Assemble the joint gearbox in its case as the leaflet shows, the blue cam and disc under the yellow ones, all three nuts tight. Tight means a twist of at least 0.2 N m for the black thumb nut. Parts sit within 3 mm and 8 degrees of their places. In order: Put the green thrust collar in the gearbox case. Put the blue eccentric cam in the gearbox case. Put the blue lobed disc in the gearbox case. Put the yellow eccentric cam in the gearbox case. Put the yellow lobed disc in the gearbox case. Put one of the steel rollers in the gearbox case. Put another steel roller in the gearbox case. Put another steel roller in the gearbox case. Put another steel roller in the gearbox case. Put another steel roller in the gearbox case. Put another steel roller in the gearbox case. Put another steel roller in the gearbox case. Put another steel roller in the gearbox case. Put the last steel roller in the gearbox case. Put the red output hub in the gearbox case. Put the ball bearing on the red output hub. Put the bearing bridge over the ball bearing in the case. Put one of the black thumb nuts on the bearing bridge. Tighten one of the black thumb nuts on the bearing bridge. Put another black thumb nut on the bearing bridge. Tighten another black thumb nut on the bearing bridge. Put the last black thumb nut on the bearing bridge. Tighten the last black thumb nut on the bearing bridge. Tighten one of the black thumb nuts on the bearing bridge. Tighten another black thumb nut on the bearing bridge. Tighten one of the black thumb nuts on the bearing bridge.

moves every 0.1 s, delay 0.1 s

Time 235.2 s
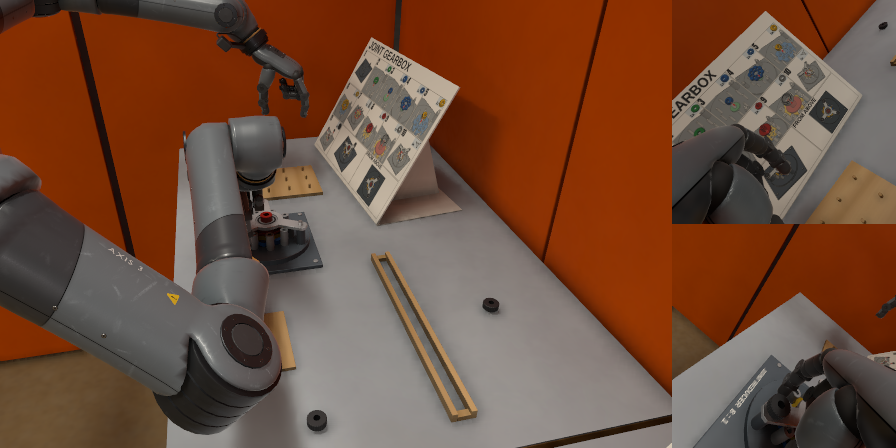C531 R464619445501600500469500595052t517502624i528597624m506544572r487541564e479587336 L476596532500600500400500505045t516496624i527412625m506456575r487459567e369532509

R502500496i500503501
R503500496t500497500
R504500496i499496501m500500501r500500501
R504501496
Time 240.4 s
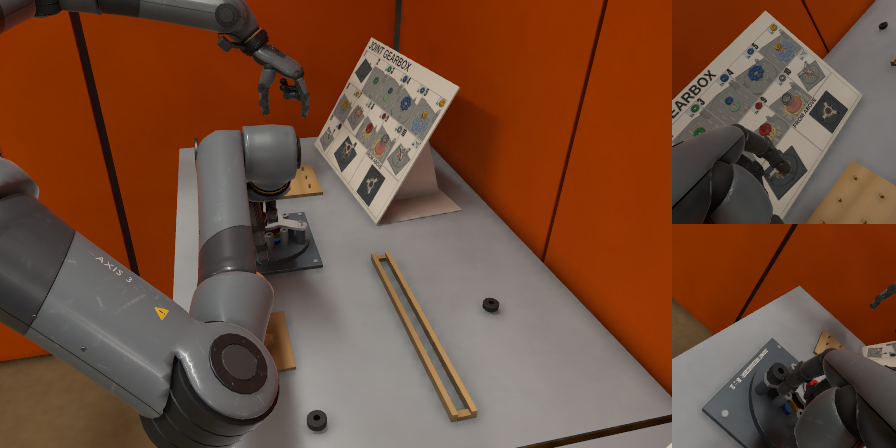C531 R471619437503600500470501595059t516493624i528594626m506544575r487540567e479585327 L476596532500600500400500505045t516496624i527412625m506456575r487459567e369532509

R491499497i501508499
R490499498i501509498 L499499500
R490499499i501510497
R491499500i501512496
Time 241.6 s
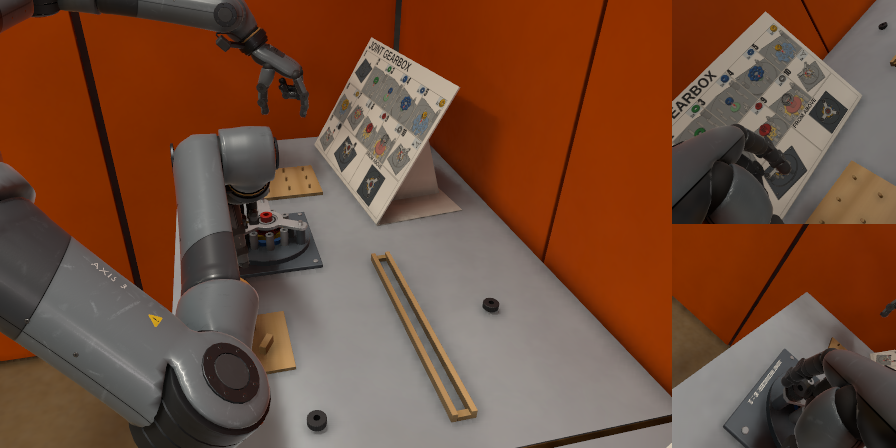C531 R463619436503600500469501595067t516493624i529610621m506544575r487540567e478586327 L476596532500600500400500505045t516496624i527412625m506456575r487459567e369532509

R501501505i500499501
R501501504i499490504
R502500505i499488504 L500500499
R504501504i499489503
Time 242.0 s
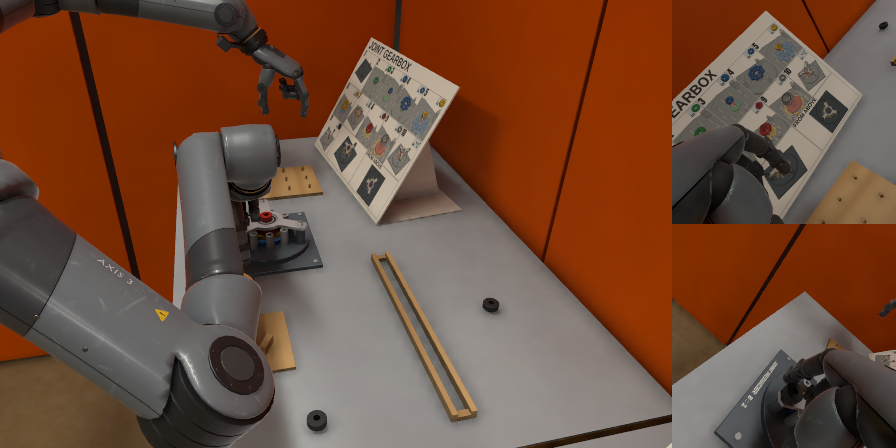C531 R463619439502600500469500595065t517494624i529606623m506544575r487540567e478587329 L476596532500600501400500505045t516496624i527412625m506456575r487459567e369532509

R506501503i499490502
R508501502i499491502 L501500500
R510501502i499491502
R511501501i499490502
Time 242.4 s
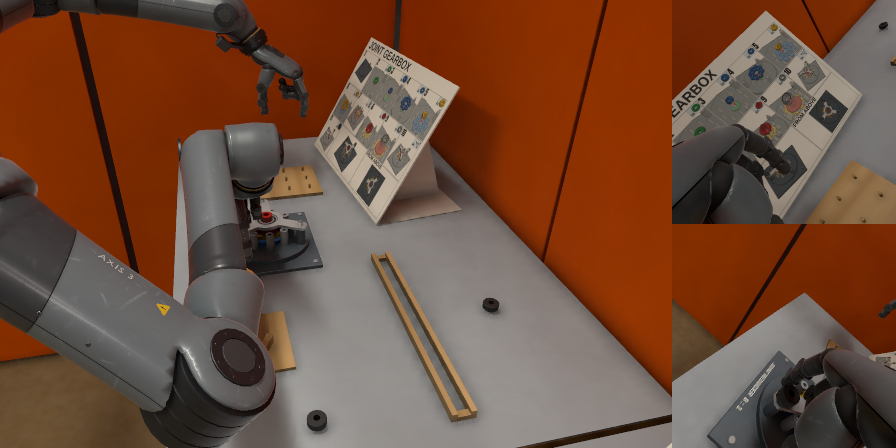C531 R464619440502600501468500595064t517494624i529603624m506544575r487540567e479587330 L476596532500600500400500505045t516496624i527412625m506456575r487459567e369532509

R511501500i499489503
R509500498i498487503
R509500497i498486503
R508501496i498485503
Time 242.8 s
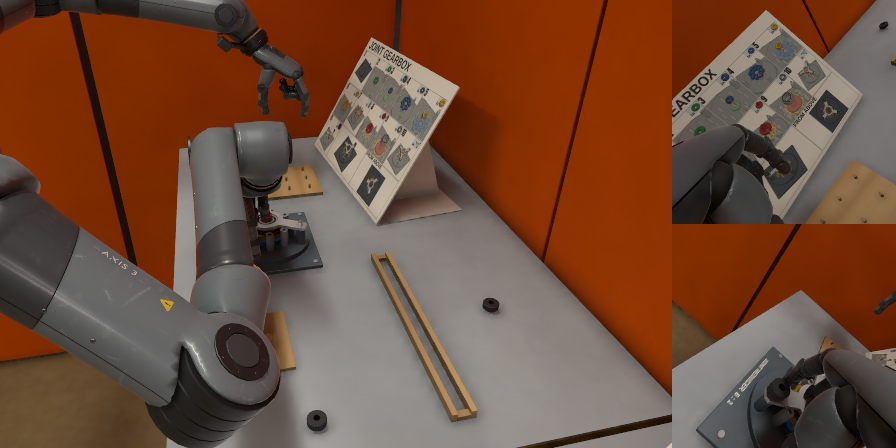C531 R468619441502600501469500595064t516494624i529604624m506544575r487540567e479586331 L476596533500600500400500505045t516496624i527412625m506456575r487459567e369532509

R507500495i498484503 L499499499
R505500494i498484503
R503500494
R501500496
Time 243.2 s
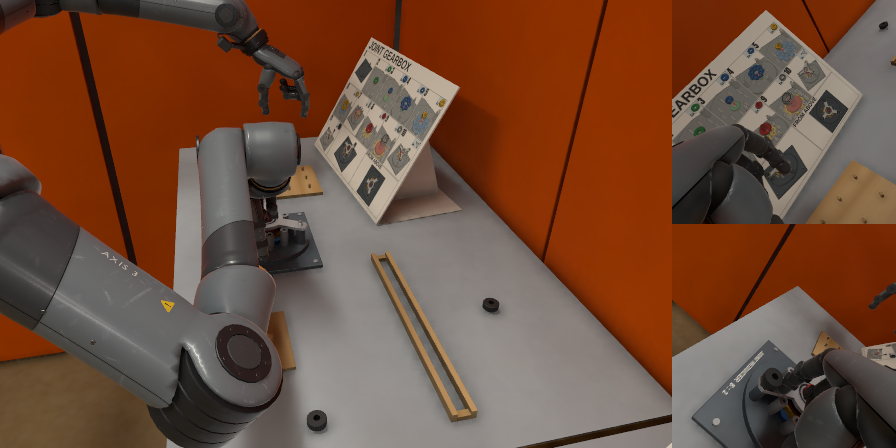C531 R471619440502600500470501595056t516494624i527589627m506544575r487540567e480585330 L476596532500600500400500505045t516496624i527412625m506456575r487459567e369532509

Ri500501500
R500500501i501509499
Ri501511498 L500500501
Ri501510498
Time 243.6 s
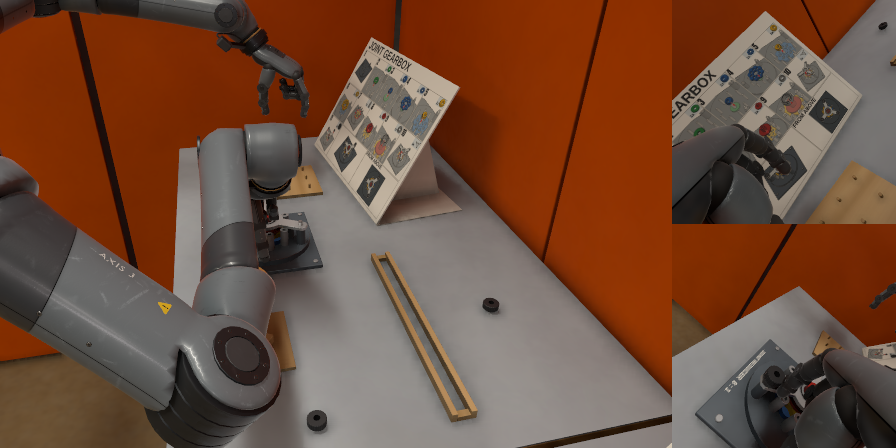C531 R471619439503600500470501595058t516493624i528592626m506544575r487540567e480585330 L476596532500600500400500505045t516496624i527412625m506456575r487459567e369532509

Ri501509498
R498499499i501508498
R498499497i501507498
R498498495i501507498
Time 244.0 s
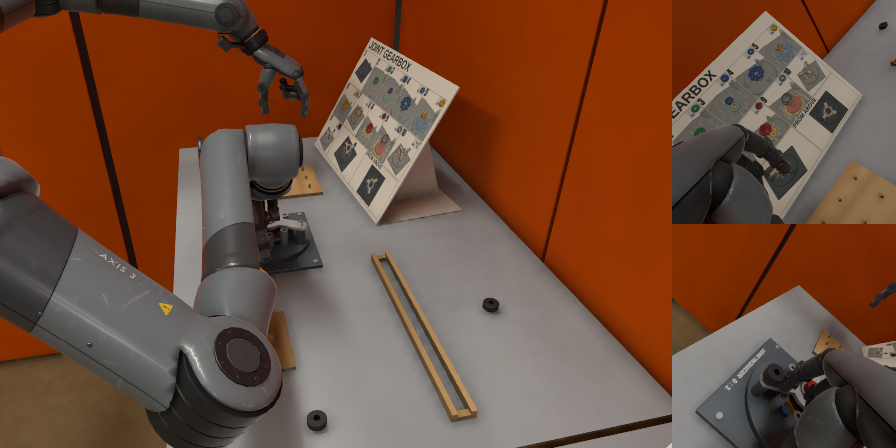C531 R471619439503600500470501595061t516493624i528597625m506544575r487540567e480585329 L476596532500600500400500505045t516496624i527412625m506456575r487459567e369532509

R496498494 L500500499
R494498494
R492498495 L499499499
R490498495i500502500
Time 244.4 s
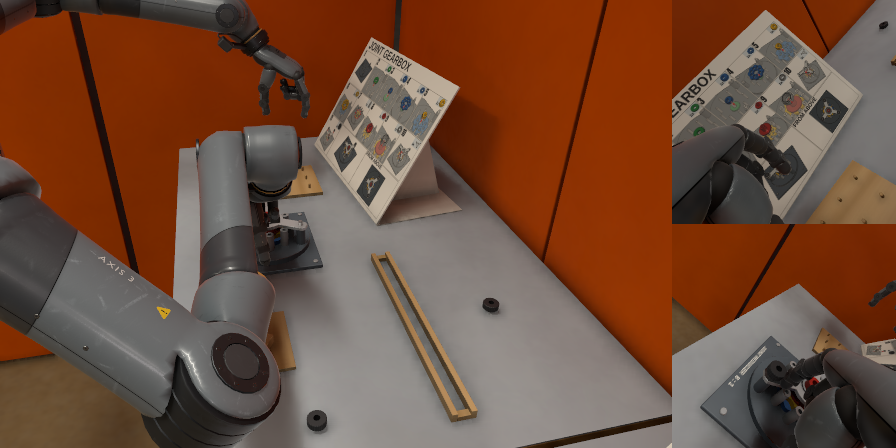C531 R471619437503600500471501596062t516493624i529600624m506544575r487540567e479585327 L477596532500600500400500505045t516496624i527412625m506456575r487459567e369532509

R489498496
R487499497i500503500
R486499498
R487500499
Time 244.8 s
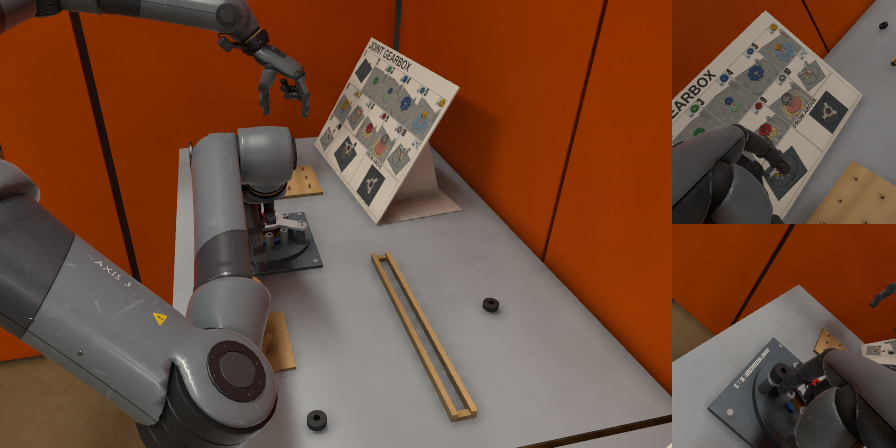C531 R469619435503600500471501596059t516494624i528593627m506544575r487540567e478585325 L476596532500600501400500505045t516496624i527412625m506456575r487459567e369532509

R490500500i501511497
R492500502i501512496
R492500503i501514495
R491500503i501516495
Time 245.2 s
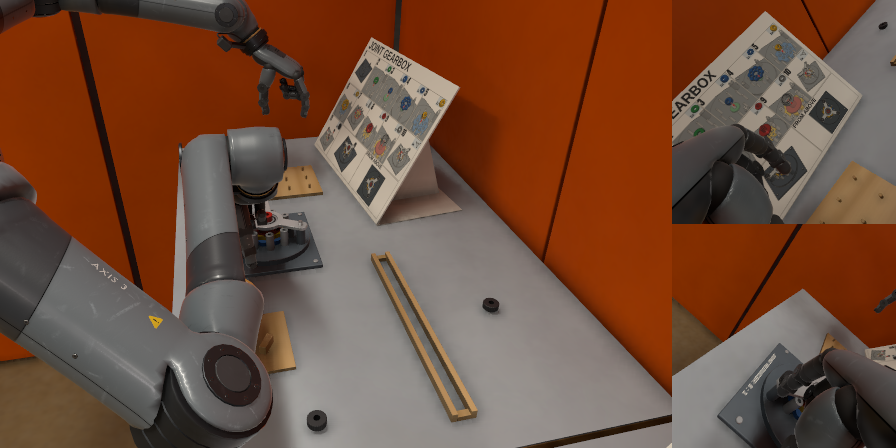C531 R466619435503600500470501595058t516494624i528591627m506544575r487540567e478586325 L476596532500600501400500505045t516496624i527412625m506456575r487459567e369532509

R491501504i502518495
R494501507i502519495
R498500508
R500500507
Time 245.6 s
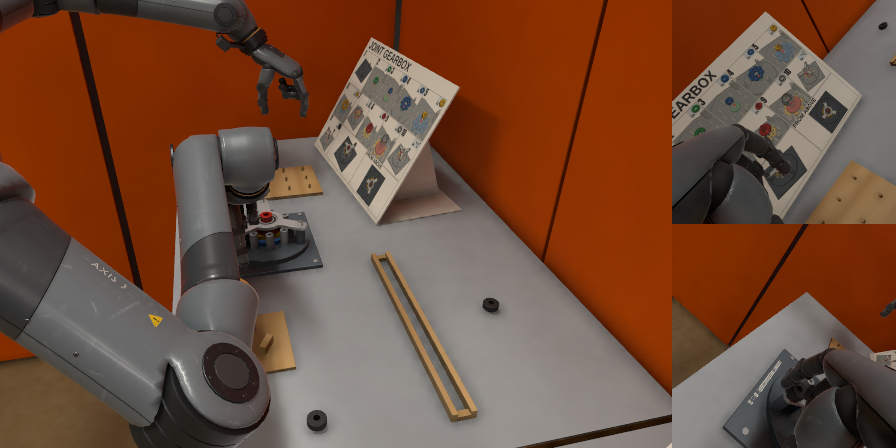C531 R463619437503600500469501595066t516493624i529609622m506544575r487540567e478587327 L476596532500600500400500505045t516496624i527412625m506456575r487459567e369532509

R501501505i500499500
R502500504i499491503
R503500503i499490504 L500499499
R504500503i499491503
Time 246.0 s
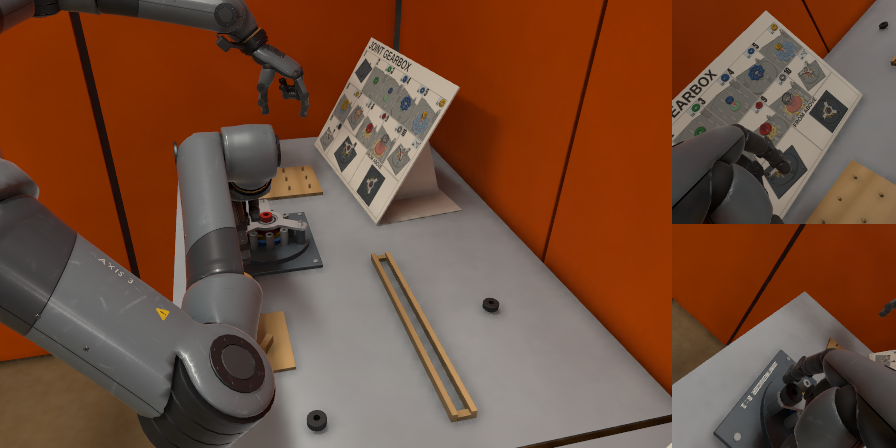C531 R463619439502600500469500595065t517494624i529606623m506544575r487540567e478587329 L476596532500600500400500505045t516496624i527412625m506456575r487459567e369532509

R506501503i499491503
R508501503i499491502
R509501502i499490502
R510501500
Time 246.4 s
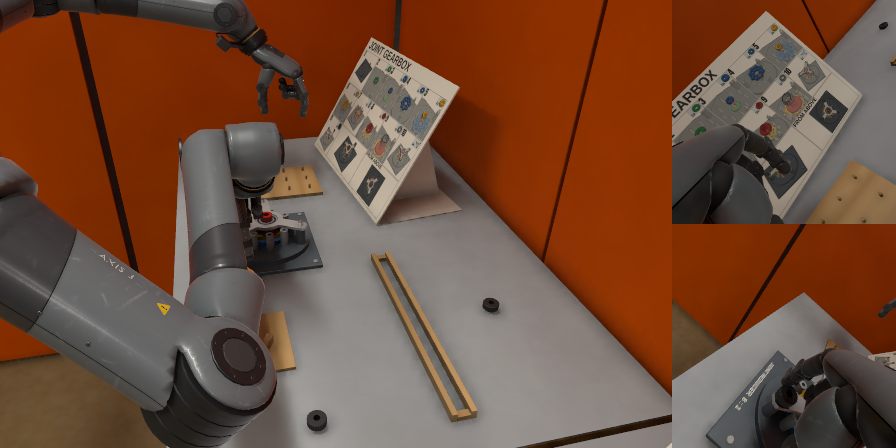C531 R465619440502600501468500595064t517494624i529604624m506544575r487540567e479586331 L476596532500600500400500505045t516496624i527412625m506456575r487459567e369532509

R510501499i499488503 L501500499
R509501498i498487503
R508500497i498485504
R508500496i498485503 L500499499
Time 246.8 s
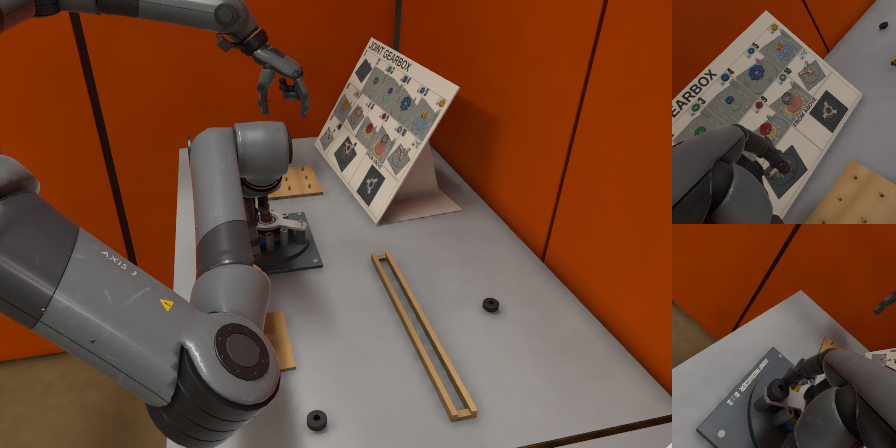C531 R467619441502600501469500595064t517494624i529604623m506544575r487540567e479586331 L476596532500600500400500505045t516496624i527412625m506456575r487459567e369532509

R508501495i498484503
R506501494i498484503
R503500493i498487502
R501499493
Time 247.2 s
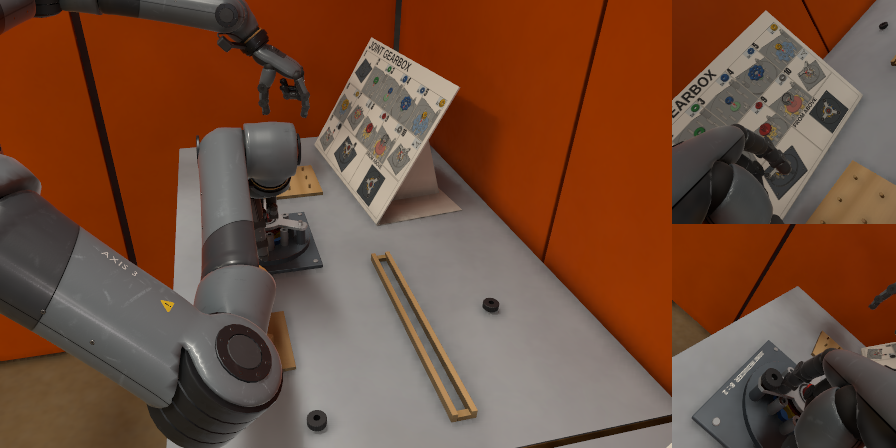C531 R471619439502600500470501595057t516494624i527589627m506544575r487540567e480585329 L476596532500600500400500505045t516496624i527412625m506456575r487459567e369532509

R500498494i500501500
R499499495i501509499
R498500496i501511498 L499501501
R496500496
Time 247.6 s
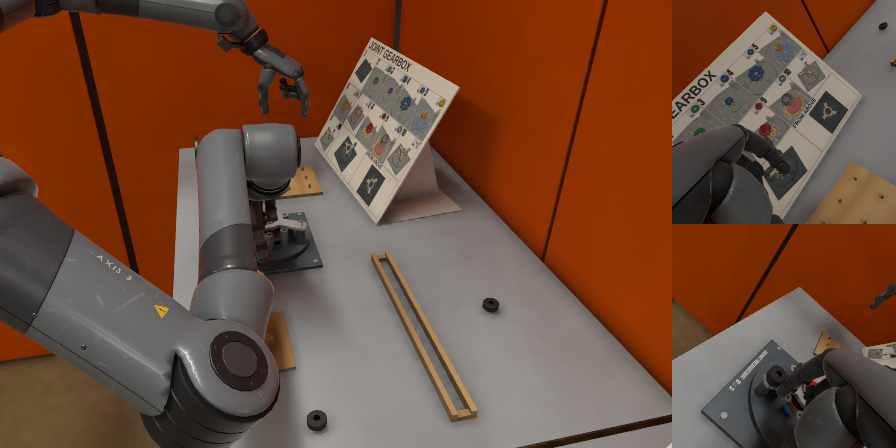C531 R471619437503600500470501595058t516493624i528592626m506544575r487540567e479585327 L476596532500600500400500505045t516496624i527412625m506456575r487459567e369532509

R494500496i501508498
R492500497i501508499
R491500498i501509498 L499499500
R490500499i501510498
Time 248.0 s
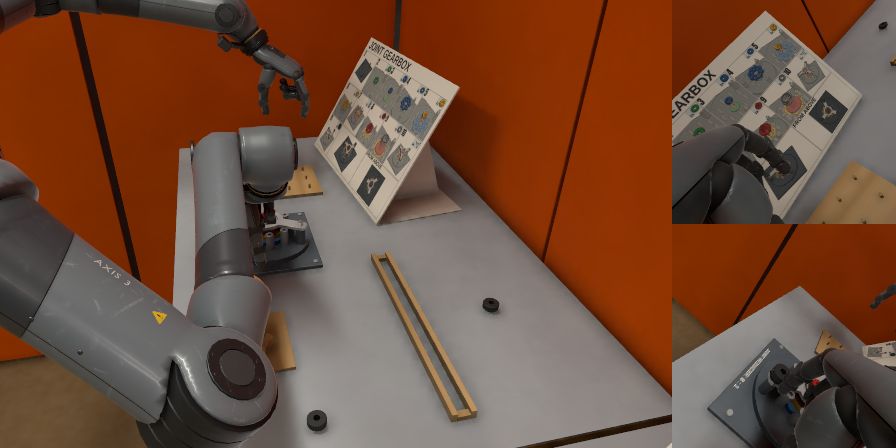C531 R469619435503600500470501595059t516493624i528593626m506544575r487540567e479585326 L476596532500600501400500505045t516496624i527412625m506456575r487459567e369532509

R490500500i501511497
R491500500i501513497
R491500501i501514496 L500500500
R491500502i501515496
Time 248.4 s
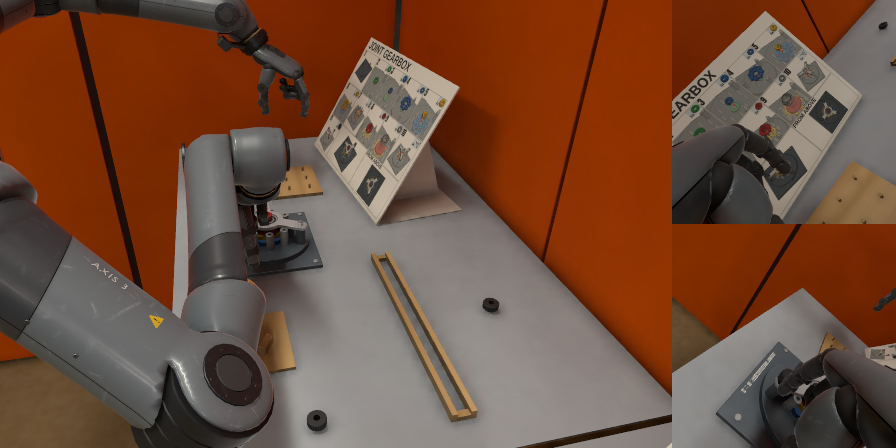C531 R467619434503600500470501595058t516493624i528593626m506544575r487540567e478585325 L476596532500600501400500505045t516496624i527412625m506456575r487459567e369532509

R491500504i501516495
R492500505i502518495
R494500507i502518495
R497500508i501515495
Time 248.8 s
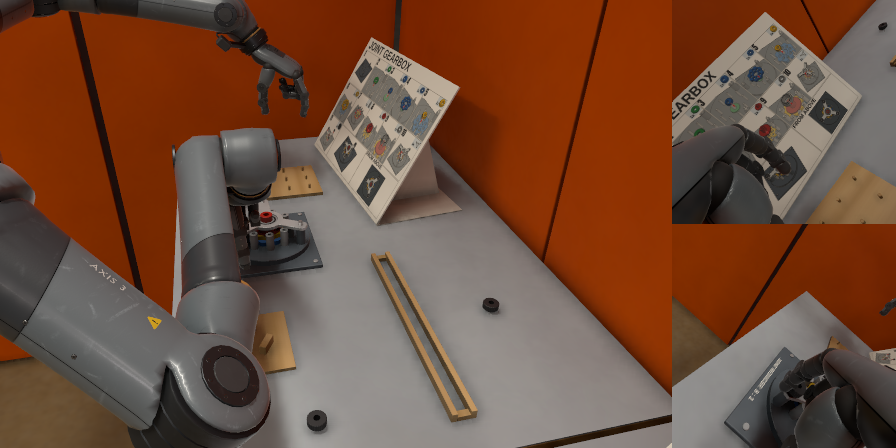C531 R463619435502600500469501595064t516493624i529604624m506544575r487540567e478586326 L476596532500600501400500505045t516496624i527412625m506456575r487459567e369532509

R500500507i501508497
R501501505i500497501
R502501504i499490504
R502500504i499489504 L500500499
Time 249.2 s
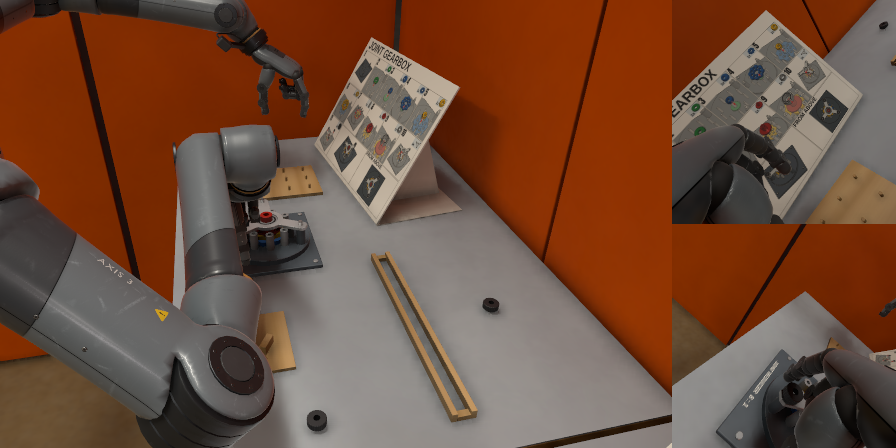C531 R463619438502600500469501595066t517494624i529608622m506544575r487540567e478587328 L476596532500600500400500505045t516496624i527412625m506456575r487459567e369532509

R503500504i499490503
R506501503i499491502 L501500500
R508501503i499491502
R509501502i499491502
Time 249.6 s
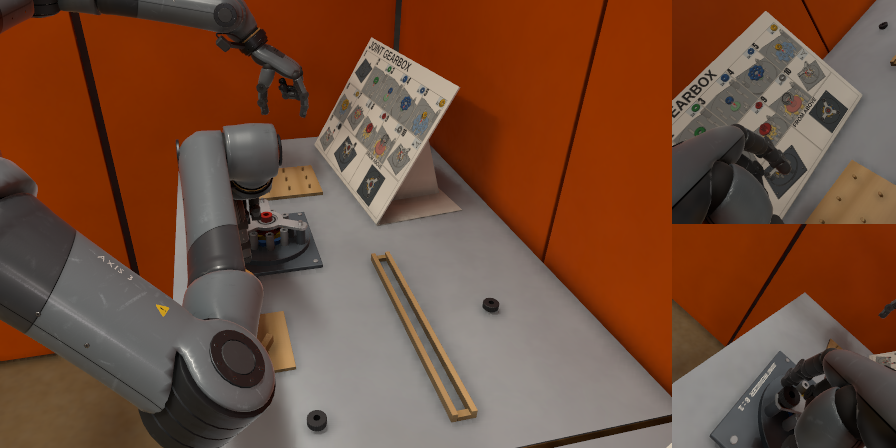C531 R464619440502600500468500595064t517494624i529603624m506544575r487540567e479587330 L476596532500600500400500505045t516496624i527412625m506456575r487459567e369532509

R510501501i499490502
R510501500i499489503
R510500499i499487503
R509500498i498486503
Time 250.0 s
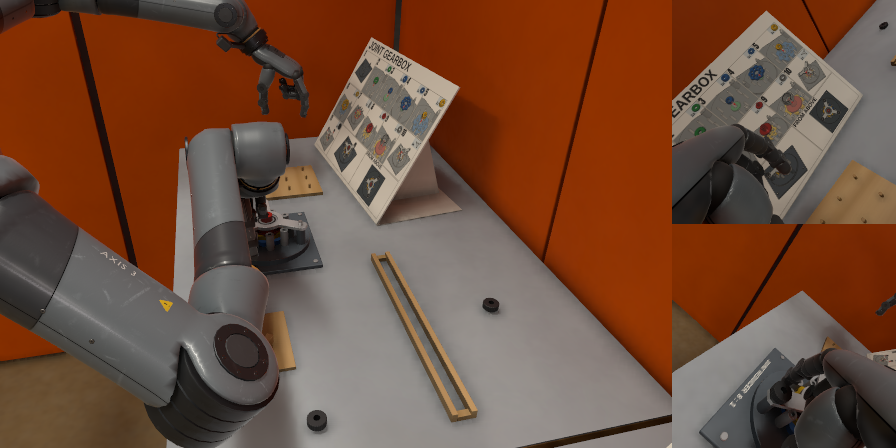C531 R467619441502600501469500595064t516494624i529604624m506544575r487540567e479586331 L476596532500600500400500505045t516496624i527412625m506456575r487459567e369532509

R509501497i498485503 L500500499
R508500495i498484503
R506500494 L499499499
R505500493i498486502
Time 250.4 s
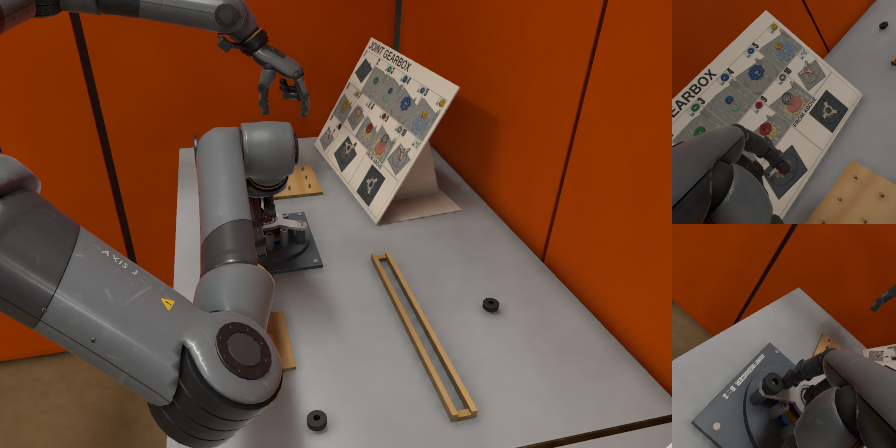C531 R470619441503600500470500595061t516494624i528598625m506544575r487540567e480585330 L476596532500600500400500505045t516496624i527412625m506456575r487459567e369532509

R502499492
R500498494
R500499495i501508499 L500500500
R500500498i501511499 L500501501
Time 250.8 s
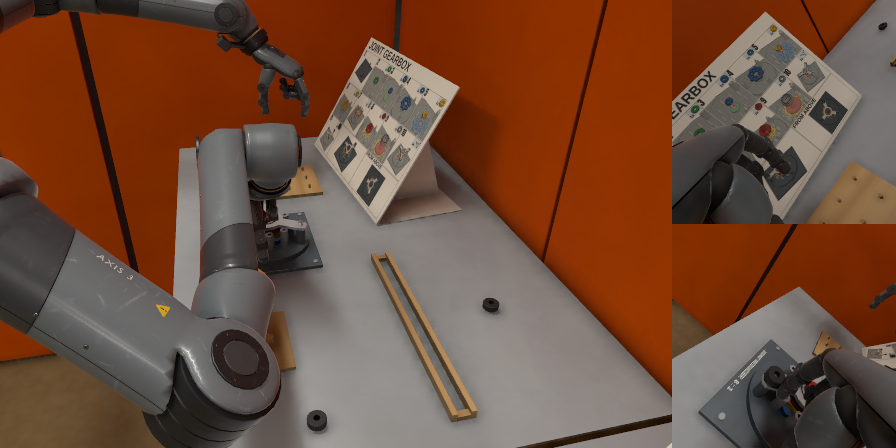C531 R471619438503600500469500595057t516494624i527589626m506544575r487540567e480585328 L476596532500600500400500505045t516496624i527412625m506456575r487459567e369532509

hold
Ri500506499
Ri500506499 L499499500
R499500500t500504500i500501499
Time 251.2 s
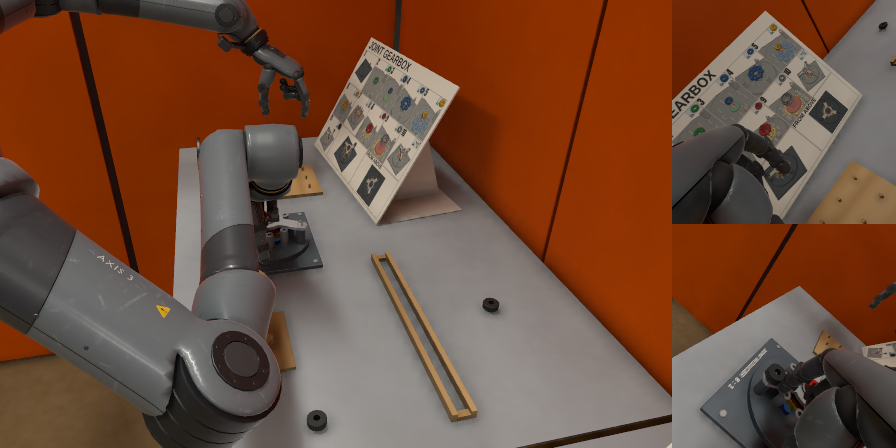C531 R471619438503600500470501595060t516493624i528596626m506544575r487540567e480585328 L476596532500600500400500505045t516496624i527412625m506456575r487459567e369532509

R502500497t500509500i499494499
R505498494t500511500i499492499 L500500499
R505494495t500510500i499490500 L501500499
R504492494t500510500i499489500
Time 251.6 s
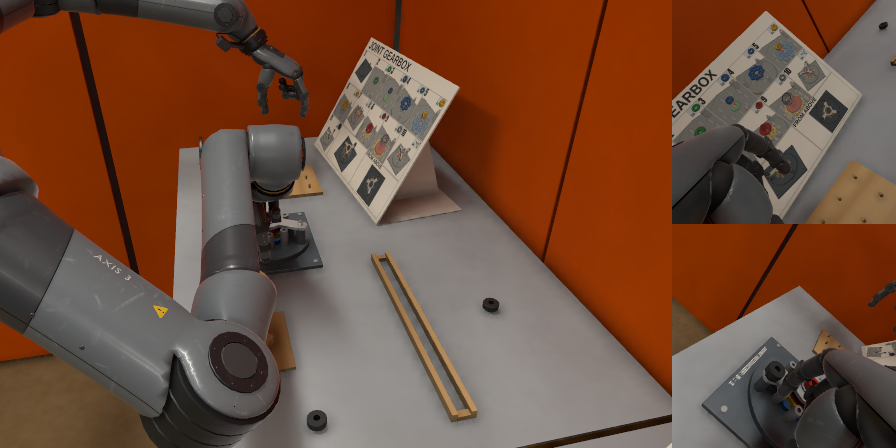C531 R472618436502600500469500595045t517505624i527588625m506544575r487540567e480584326 L476596532500600500400500505045t516496624i527412625m506456575r487459567e369532509

R505493486500502500500t500510500i499489500
R509496475500504500500t500510500i499489500
R514498461500506500500t500508500i499495500e488493461
R518500450500507500500t500497500
